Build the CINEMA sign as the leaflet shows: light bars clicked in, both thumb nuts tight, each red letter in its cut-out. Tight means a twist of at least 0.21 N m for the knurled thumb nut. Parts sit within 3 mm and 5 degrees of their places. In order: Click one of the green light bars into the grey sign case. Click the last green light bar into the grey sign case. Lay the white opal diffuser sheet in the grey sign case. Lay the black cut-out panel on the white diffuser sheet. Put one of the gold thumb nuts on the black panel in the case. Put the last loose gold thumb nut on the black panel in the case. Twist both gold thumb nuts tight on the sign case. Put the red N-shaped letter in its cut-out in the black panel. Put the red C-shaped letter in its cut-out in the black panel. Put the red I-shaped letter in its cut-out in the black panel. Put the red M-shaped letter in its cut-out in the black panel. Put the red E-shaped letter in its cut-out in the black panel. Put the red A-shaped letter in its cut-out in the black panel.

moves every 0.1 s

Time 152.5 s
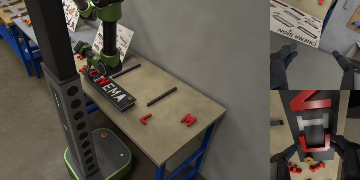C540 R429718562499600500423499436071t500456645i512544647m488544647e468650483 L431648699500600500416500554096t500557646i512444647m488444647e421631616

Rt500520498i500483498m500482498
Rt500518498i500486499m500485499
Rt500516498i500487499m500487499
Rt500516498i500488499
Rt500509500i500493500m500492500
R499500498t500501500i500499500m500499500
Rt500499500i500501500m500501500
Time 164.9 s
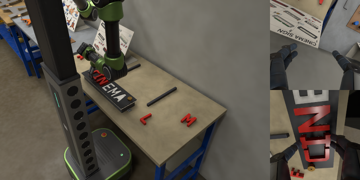C540 R437716553501600499423500436074t500456645i512547647m488547647e475650474 L431647699500600500416500554096t500557646i512444647m488444647e421631616

R499504499
R499504498
R500503498t500522497i500481498m500481498
Rt500520497i500482498m500483498
R500501499i500483499
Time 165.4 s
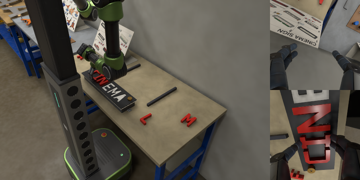C540 R437718553501600499423500437073t500457645i512547646m488547646e474650474 L431647699500600500416500554096t500557646i512444647m488444647e421631616

R500501499500500500500
Ri500482499
Rt500517498i500486499m500486499
Rt500506500i500495500m500495500
R500501498t500499500i500501500m500501500
Rt500498500i500502500m500502500
Rt500497500i500503500m500503500
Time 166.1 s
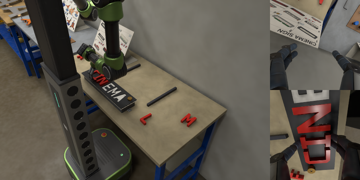C540 R437718553501600499423500437079t500454645i512549646m488549646e474650474 L431648699500600500416500554096t500557646i512444647m488444647e421631616

Rt500497500i500504500m500504500
Rt500493500i500504500m500504500
Ri500501500m500501500
Rt500496500
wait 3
R500498499
